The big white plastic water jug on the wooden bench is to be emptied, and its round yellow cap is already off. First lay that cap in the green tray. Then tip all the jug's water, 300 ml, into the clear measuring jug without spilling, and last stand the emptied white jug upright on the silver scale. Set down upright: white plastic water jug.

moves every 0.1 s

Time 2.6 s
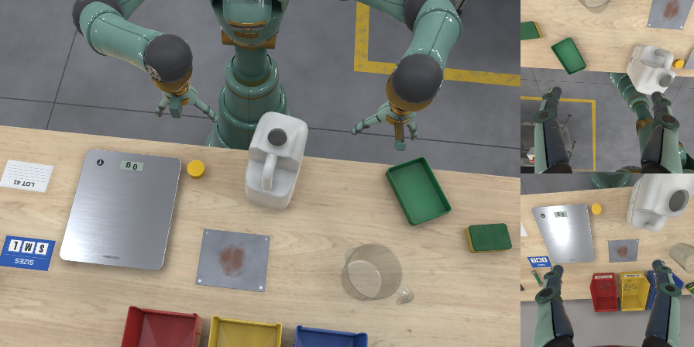C569 R469679349500600500600500490083t500451596i500549597e429663390 L554676339500600500400500510083t500550596i500451597e574660393

R499499502 L499499502t500499500i500501500
R494500507497500498500 L493503503500503501500t500495500i500505500
R487500516493499494500e471501513 L483508505500508502500
R474501525490498490500e451500527 L469515509500513503500t500495500i500505500e500504497
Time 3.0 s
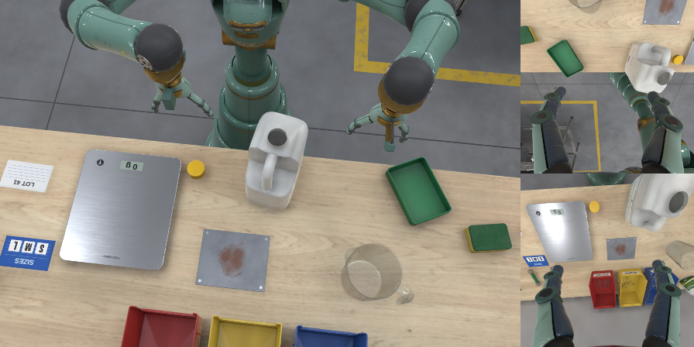C569 R465679353506600493599494491083t500450596i500549597e423663393 L549679340498600500402498518079t500545597i500455597e574661393

R461503533487497486500e438508540 L458521512499517504500t500488502i500518503
R453505535484497484500 L453526513499519504500t500498500i500502500
R450506531483497484500 L452529512499521504500t500489502i500519501
R454505525484497485500 L452531511498522503500t500505499i500493498
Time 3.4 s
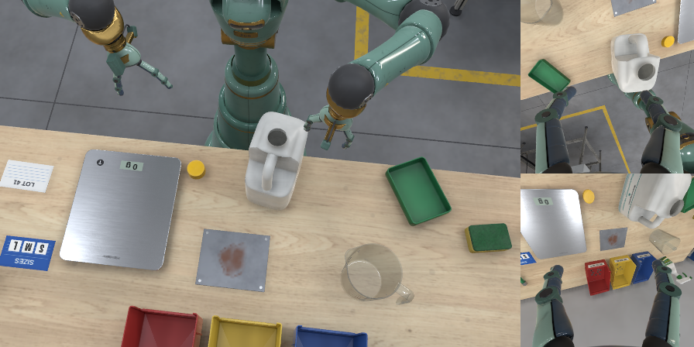C569 R445681365529591471595469500083t500450596i500549597e396671413 L529691345492600500412493546058t500537598i500468599e573665391

R461505520486497487500 L451532511497522503500
R472503514489498489500 L452533512497523502500e480509485
R483502509491499492500 L452535512497523500500t500503499
R492500505495499495500 L452536512497523499500
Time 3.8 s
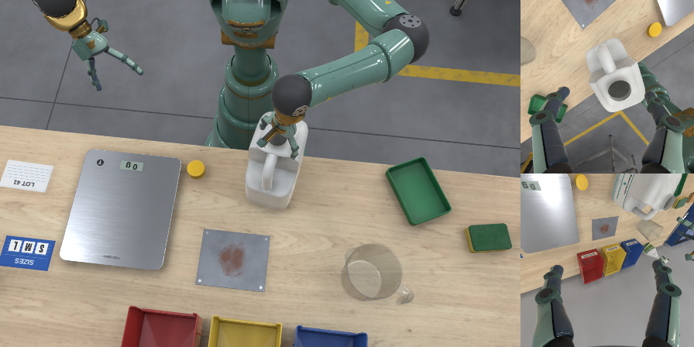C569 R434683370543580459589456509083t500450596i500549597e386679432 L507706349491600499433495574074t500543597i500458597e565670384

R498500502498499498500 L453536512497524498500
L455536513497525496500
L456537513497524495500
L456538514497524494500e456514489
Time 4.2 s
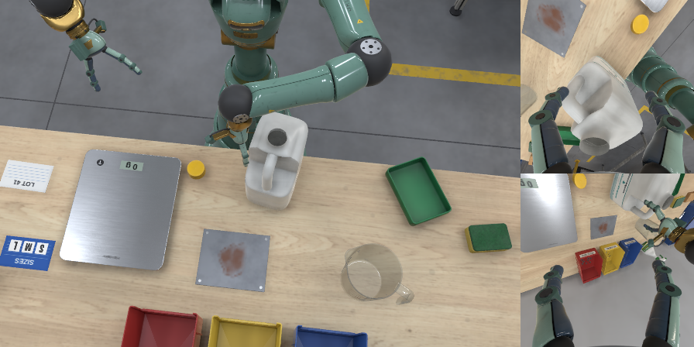C569 R434683370544579459589455510083t500450596i500549597e385680434 L486722354497600497464502593075t500543597i500457597e550676377

L456538516498524493500
L458538517499524492500
L459539517499523492500
L461540516500523492500
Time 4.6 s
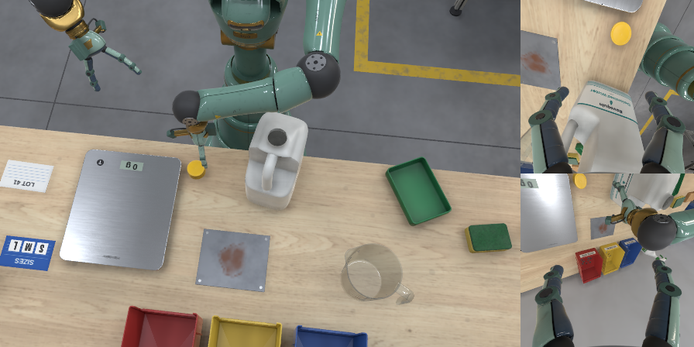C569 R434683370544579459589455510083t500450596i500549597e385680434 L467740360508600495500505600075t500543597i500457597e528684375

L463542516500522491500
L469541515500520491500e450523516
L476538513501518492500
L485533509501515494500
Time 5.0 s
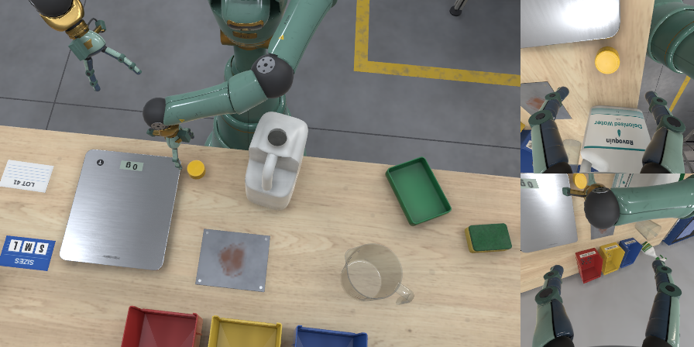C569 R434683370544579459589455509083t500450596i500549597e385680434 L454757365519598493530501596075t500543597i500457597e507694381

L494527505501511496500
L500517502500506498500
L502507501
hold
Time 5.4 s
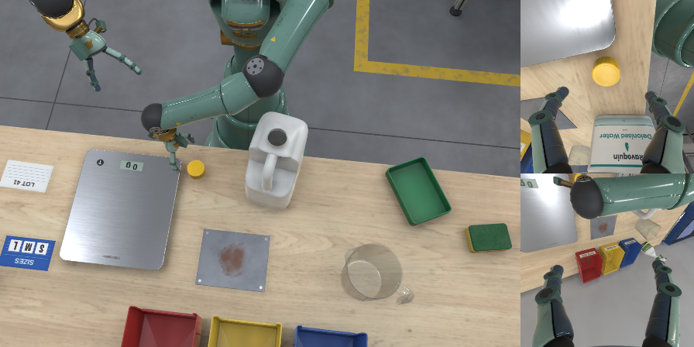C569 R434683370544579459589455510083t500450596i500549597e385680434 L453764366521597491537500593075t500543597i500457597e502700384

L501499501500500500500
hold
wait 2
R502499502
R503498503 L503498502
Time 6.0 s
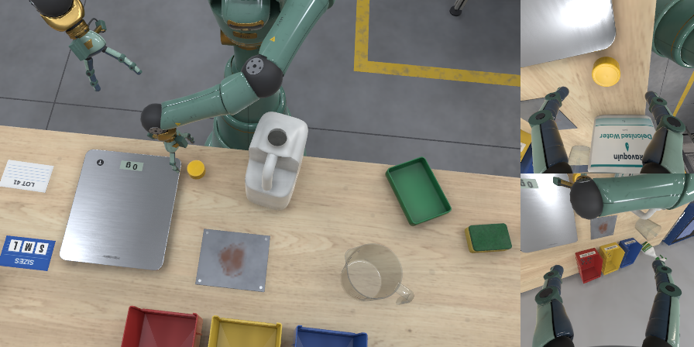C569 R434683370544579459589455510083t500450596i500549597e385680434 L453764366522597491537500593075t500543597i500457597e502700384

hold
hold
R502499501
hold
L502500501
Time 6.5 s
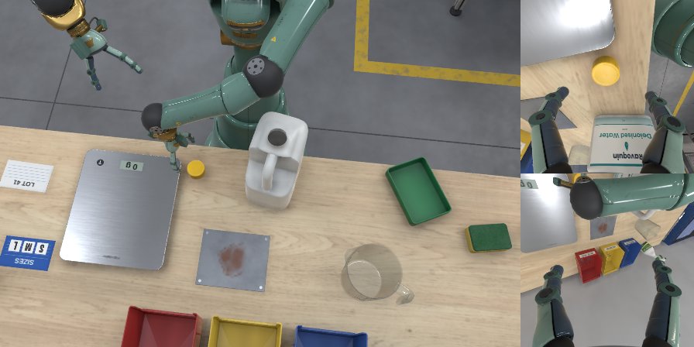C569 R434683370544579459589455510083t500450596i500549597e385680434 L454764366522597491537500593075t500543597i500457597e502700384

L504507501
L505515500
L506521498
L507524498
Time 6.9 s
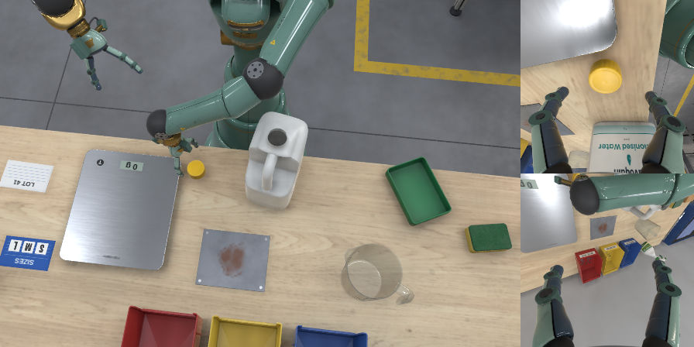C569 R434683370544579459589455510083t500450596i500549597e385680434 L455771365522597492537500593075t500543597i500457597e502704385

L506522499
L506518499
L505515499
L504512500
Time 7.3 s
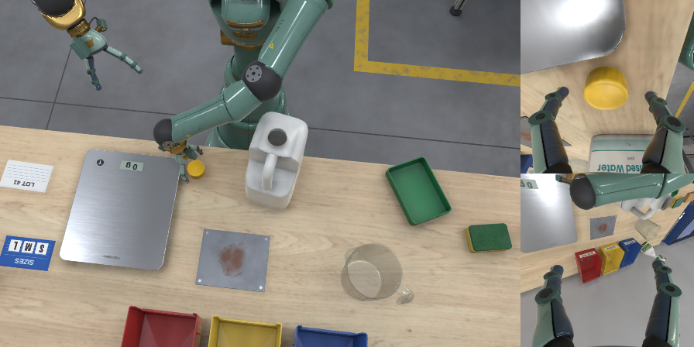C569 R434682370544579459589455510083t500450596i500549597e385680434 L457779364522597491537500593075t500543597i500457597e502709387

L503507501
hold
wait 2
Lt500487500i500512500
hold
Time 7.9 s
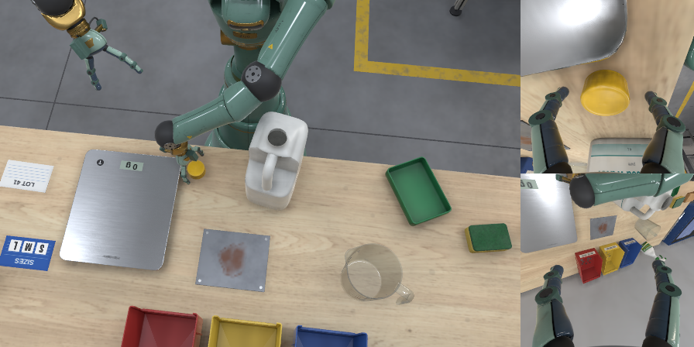C569 R434683370544579459589455510083t500450596i500549597e385680434 L457781364522597491537500593071t500541597i500459597e502711388

Li500511500
Lt500495500i500511500
Lt500497500i500511500
Lt500497500i500505500
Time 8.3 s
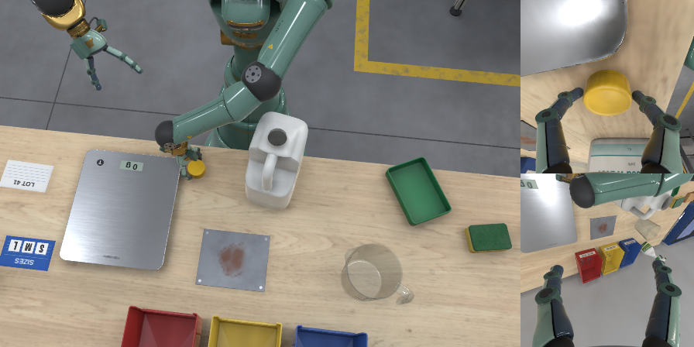C569 R434683370544579459589455510083t500450596i500549597e385680434 L457781364522597491537500593045t500530597i500473597e502710388

hold
Lt500490499i500521494
Lt500474493i500540479
Lt500464484i500547463
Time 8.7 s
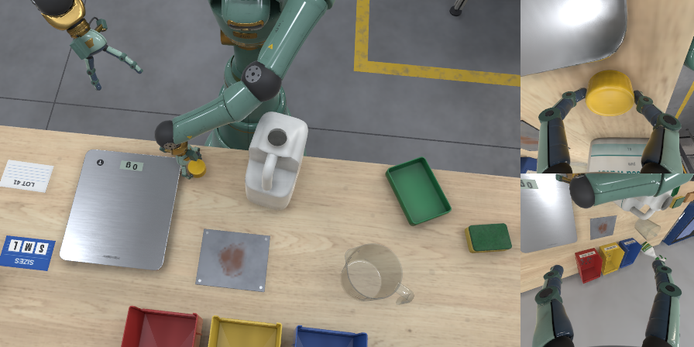C569 R434683370544579459589455510083t500450596i500549597e385680434 L457781364522597491537500593041t500530597i500478596e502710388

Lt500463483i500544466
Lt500460479i500545463
hold
Lt500461480
hold
L502491501e499492498
L502478501
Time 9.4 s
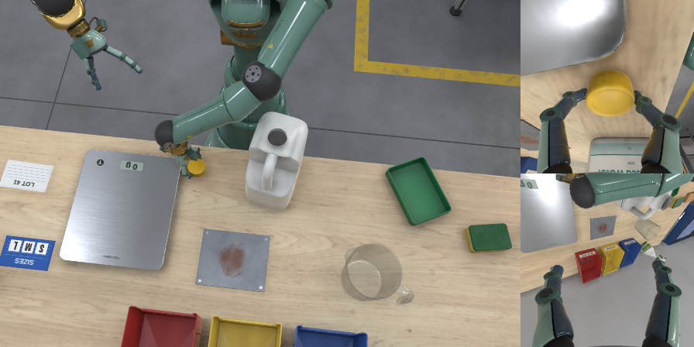C569 R434682370544579459589455510083t500450596i500549597e385680434 L457779364522597491537500593039t500528596i500478596e502709387

L505466495
L509458484
L514455473500501501500
L518455465
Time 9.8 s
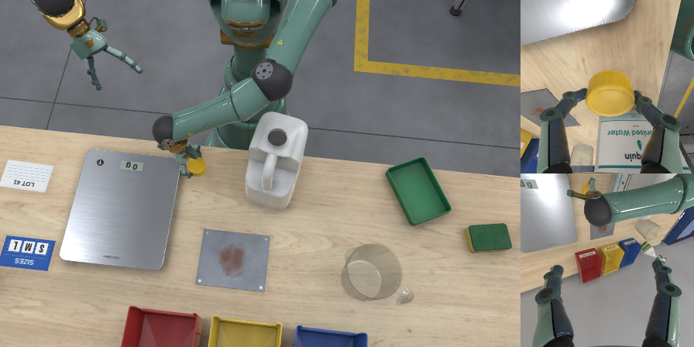C569 R434683370544579459589455510083t500450596i500549597e385679434 L461763357521597491538500593039t500528596i500478596e508699381

L524458461
L529461460
L535465461499501500500e518480492
L540470462
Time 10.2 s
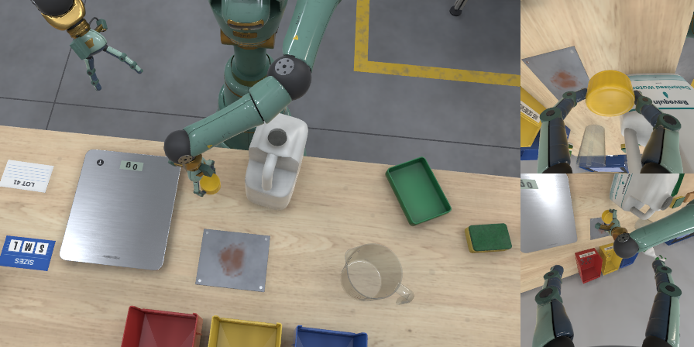C569 R434683370544579459589455510083t500450596i500549597e385680434 L473746340521597491538501592039t500528596i500478596e517689377

L545475464500501501500
L549482466
L553488471500501500500
L557493476499501500500e530495497
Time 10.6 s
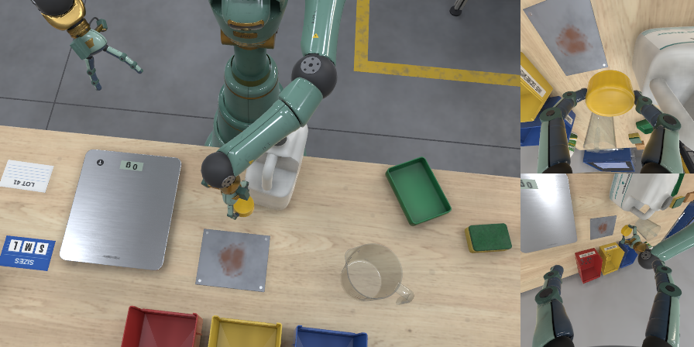C569 R434682370544579459589455510083t500450596i500549597e385680434 L494738325520598491540501592039t500528596i500478596e528686375

L561498483499501500500
L563503491
L563508498500501500500
L563511503
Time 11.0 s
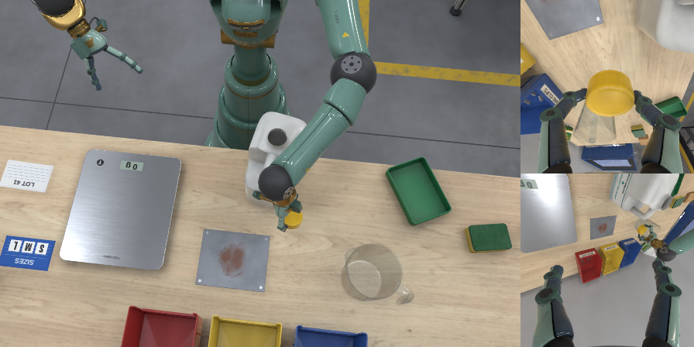C569 R434682370544579459589455510083t500450596i500549597e385679434 L520739320520598490541501591039t500528596i500478596e548685376

L562513508500501500500e544502512
L562515513
L561516516
L560518519500501500500
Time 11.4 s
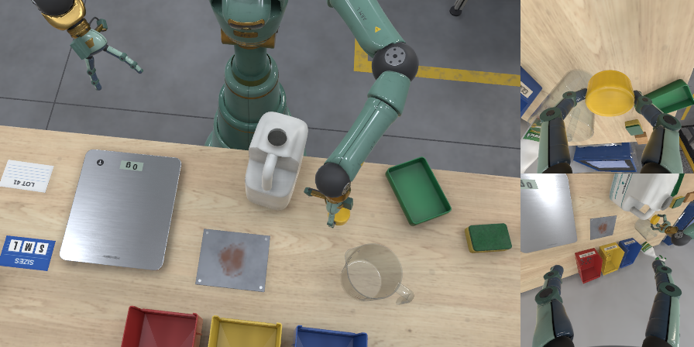C569 R434682370544579459589455510083t500450596i500549597e385679434 L547746325519598490542501591039t500528596i500478596e568686383

L558518522
L557517523e532503524
L556517524500501499500
L554517527
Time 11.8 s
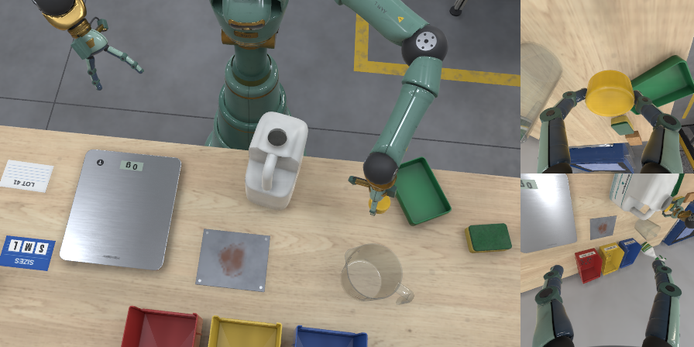C569 R435683370544580459589455510083t500450596i500549597e385680434 L572754334520597489543501590039t500528596i500478596e583688395

L553519530
L553521531
L548523528501501499500
L540525523
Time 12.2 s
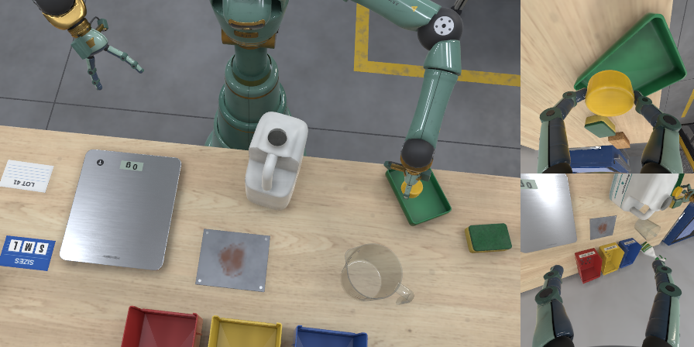C569 R435682370544580459589455510083t500450596i500549597e385680434 L594763347520597490544500590039t500528596i500478596e592691407

L527527515
L512528507
L502526502
L499521501
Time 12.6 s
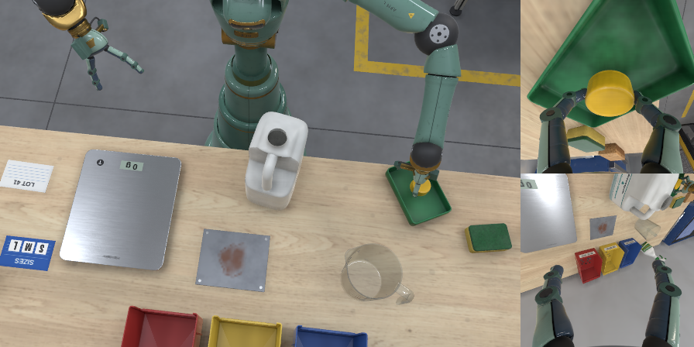C569 R435682370544580459589455509083t500450596i500549597e385680434 L602776351521597490545500590039t500528596i500478596e591696407

L498514501e493506491
hold
hold
hold
hold
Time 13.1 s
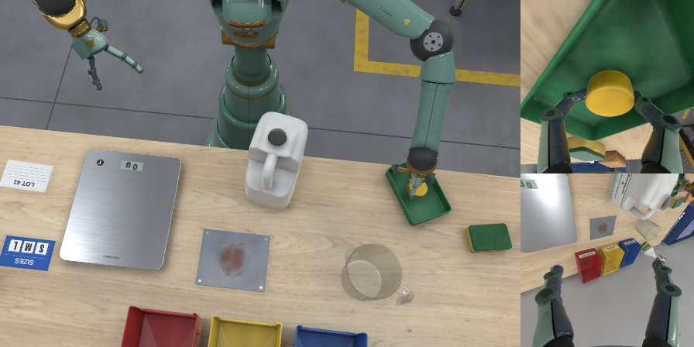C569 R435682370544580459589455510083t500450596i500549597e385680434 L601779351521597490545500590039t500528596i500478596e590698405

hold
L498499501
hold
hold
hold
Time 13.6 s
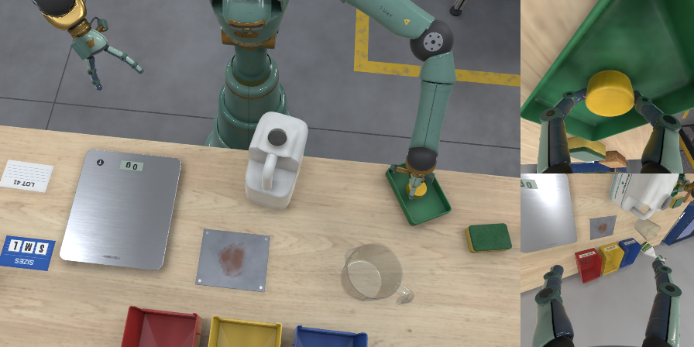C569 R435682370544580459589455510083t500450596i500549597e385680434 L601779351521597490545500590039t500528596i500478596e590698405

R496497506498500499500 Lt500476493i500532486
R491496512497500498500 Lt500498500i500504500
R488494517496500498500 Lt500502500i500499500
R488493520495500497500 L499497501t500504500i500497500
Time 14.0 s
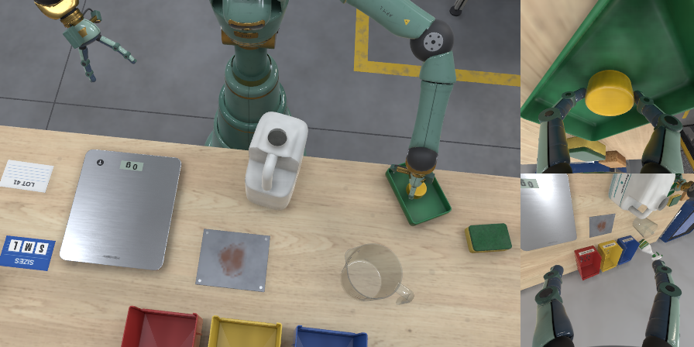C569 R431680375546576455588453512083t500450596i500549597e384680440 L601779351521597490545500590044t500530596i500475597e590698405

R488493519495501497500 L499485500t500509500i500489500
R489493517496500497500 L498470498501499500500t500514499i500483499
R491494514496500498500 L490459494506495497500t500508500i500487500
R494496510497500498500 L479453490511490493500t500502500i500493500
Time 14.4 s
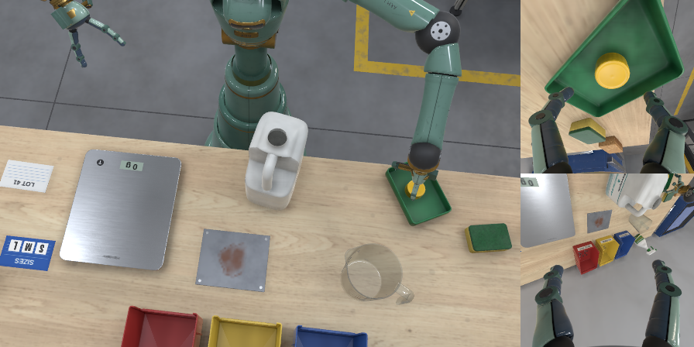C569 R427678381549571450586451514083t500450596i500549597e383682450 L598766349524597497540493592069t500542596i500461597e591693406

R497498505498500499500 L466456483513485492500i500499500
L455463477513482494500t500498500e464490458
L449468476511482498500
L448470478509482503500
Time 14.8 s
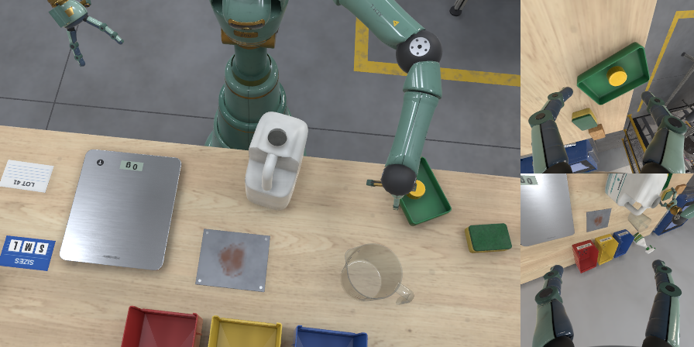C569 R426678382550570449586450515083t500450596i500549597e383681452 L578750339527594521514474596067t500539596i500461597e579689391

L450471483506484511500
L453471487502486518500
L459473491500489522500
L465475495499491524500
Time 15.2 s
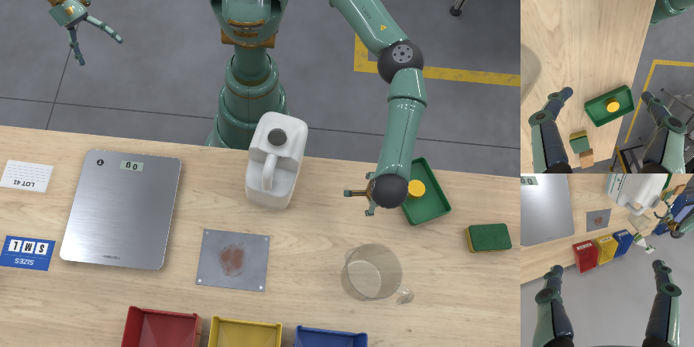C569 R426678382550570449586450515083t500450596i500549597e383681453 L558738333496596527503473596067t500539596i500461597e569687384

L471477497498494526500
L476480498498496526500
L479482500498497526500e504500502
L480482502498498526500
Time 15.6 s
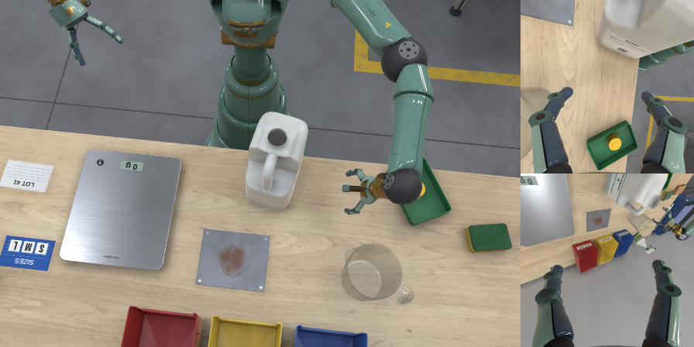C569 R426678382550570449586450515083t500450596i500549597e383682452 L547729331458588522507478597067t500539596i500461597e570687385

L482481503499499527500
L483482503499500527500
L483484503499500526500
L484485504499500526500
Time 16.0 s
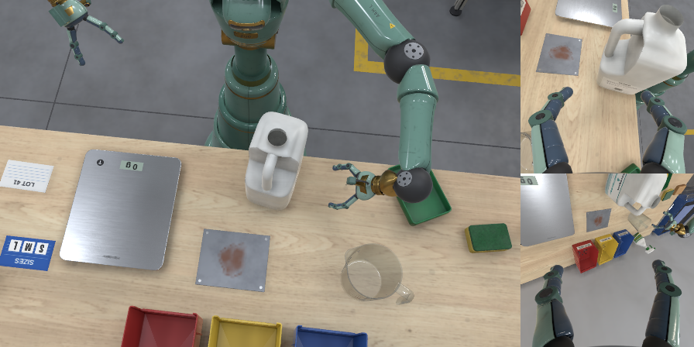C569 R426678382550570449586450515083t500450596i500549597e383682452 L538721332426565520514485598067t500539596i500461597e573690386

L485485505499501527500
L485486506500501527500
L484487507500502526500
L483488507500503526500e493522500
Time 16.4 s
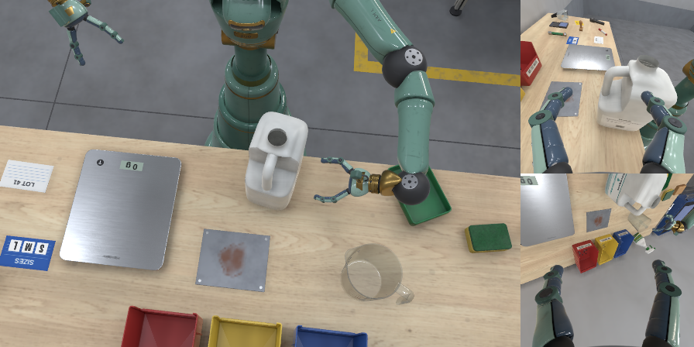C569 R426678382550570449586450515083t500450596i500549597e383682452 L531715334408531522521493598067t500539596i500461597e573696388

L483490507500502524500
L483493506501502521500e489524500
L485495506501502516500
L487498506500502512500e489517500
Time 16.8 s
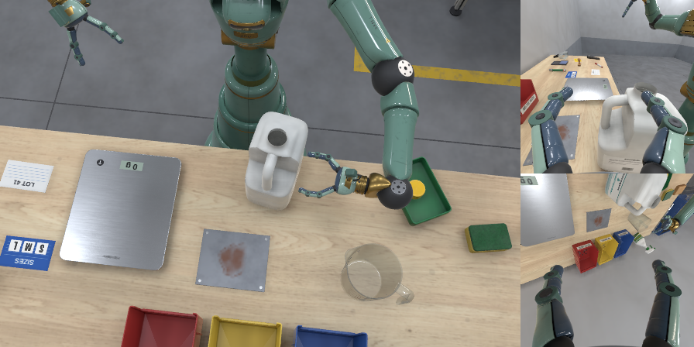C569 R426678382550570449586450515083t500450596i500549597e383682452 L524712336403504525525499597067t500539596i500461597e570706388

L493499504500501507500
L498500503
L500499502
hold
hold
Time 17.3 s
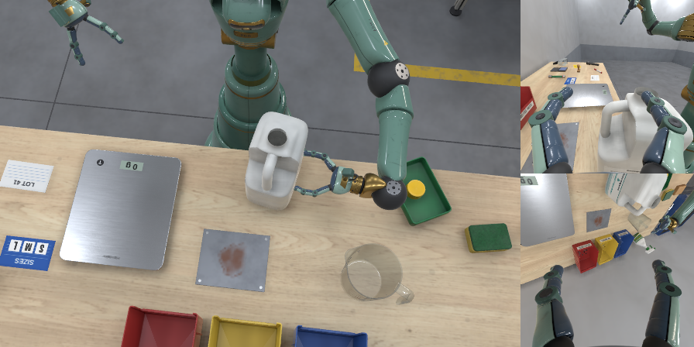C569 R426678382550570449586450515083t500450596i500549597e383682452 L523712336403500526526500597067t500539596i500461597e569709388

hold
R500499501
R499499501 L501500502
hold
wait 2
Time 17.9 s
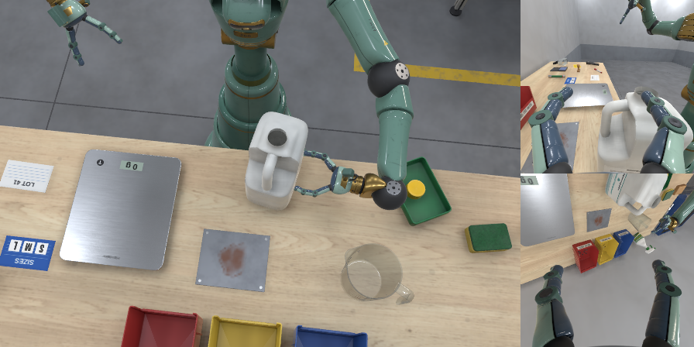C569 R425678382550570449586450515083t500450596i500549597e383682452 L523712336403500526526500597067t500539596i500461597e569709388

R501501502 L501501502e497504499
R501506502e500507498 L501506502e495515500
R501513501e500514497 L500513502e492525500
R501519501e500519498 L500519502e491530499
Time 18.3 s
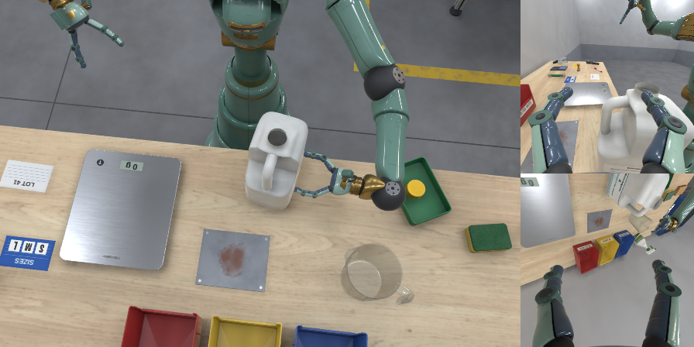C569 R426681382550570449586450515083t500450596i500549597e383685453 L523715336403500526526500597067t500539596i500461597e567715389

R501524501e500520501 L500524501e491531499
R501524501e500519501 L501524502e492529499
R501521501e500518500 L501521502e494526499
R501519502e500518499 L501519502e495524498
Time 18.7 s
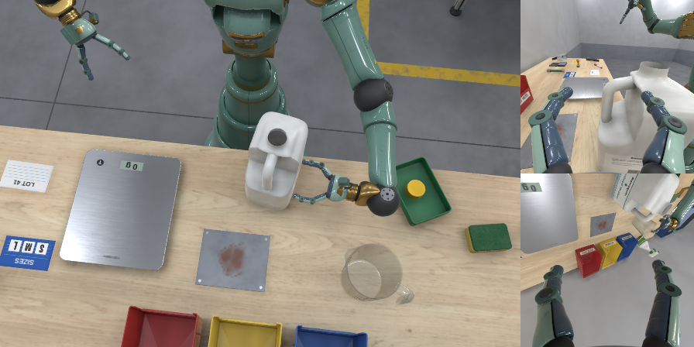C569 R426691382550570449586450515083t500450596i500549597e383693454 L523726336403500525525500597067t500539596i500461597e564728389

R500519502e500518499 L500519501e495524498
R500518501500500500500e500519498 L500519501e496524498
R501520501e500520497 L500519502e496525498
R501520501e500520498 L501519502e495525498
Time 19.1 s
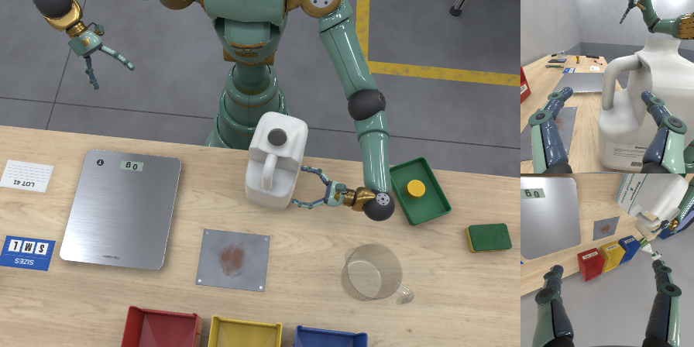C569 R426700382550571449586450515083t500450596i500549597e383702454 L523735336403500525525500597067t500539596i500461597e563739389

R501518502e500519498 L501518502e495524498
R501518502e500518498 L500518501e495523498
R501516501e500518498 L500516501e495523498
R500512501e499519494 L501511502e495522497
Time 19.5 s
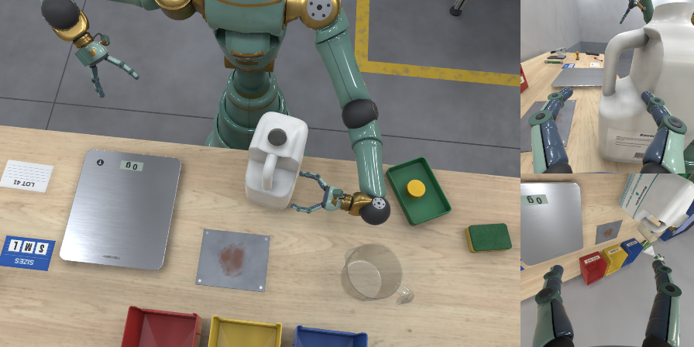C569 R426708382550570449586450515083t500450596i500549597e383709454 L523743336403500525525500597067t500539596i500461597e561750388

R500505502
hold
hold
hold
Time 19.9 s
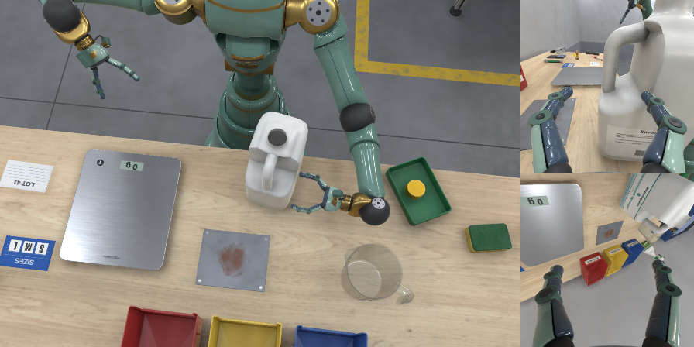C569 R426709382550570449586450515083t500450596i500549597e383712454 L523744336403500526526500597067t500539596i500461597e561753388

hold
L490501503t500496500i500505500
L478502505499500500500t500491500
L470502507i500505500
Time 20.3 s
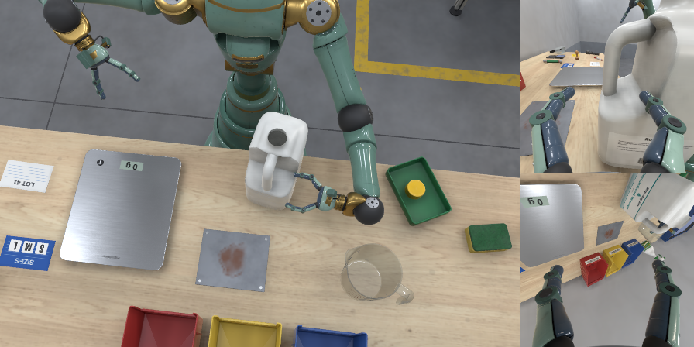C569 R426710382550570449586450515083t500450596i500549597e383712454 L518745337403500526526500597060t500536596i500464597e559755389

L467501509t500498500i500505500
L466500511t500501500i500505500
L467499512t500501500
L471499511t500498500
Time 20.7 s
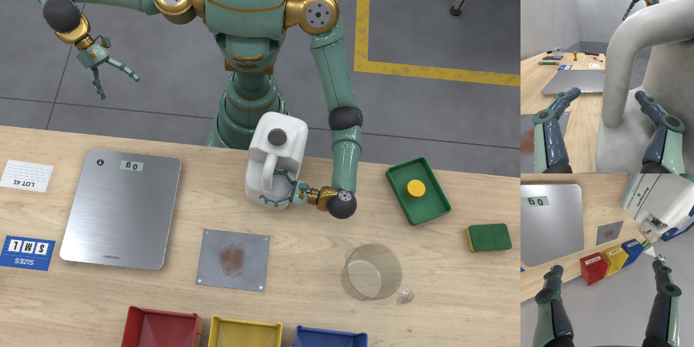C569 R426710382550570449586450515083t500450596i500549597e383712454 L503745341403500526526501597052t500533596i500470597e554760391

L475499510t500500501i500502500
L480499508t500492500i500513499
L485499506t500498500i500501500
L493500504t500492499i500510499
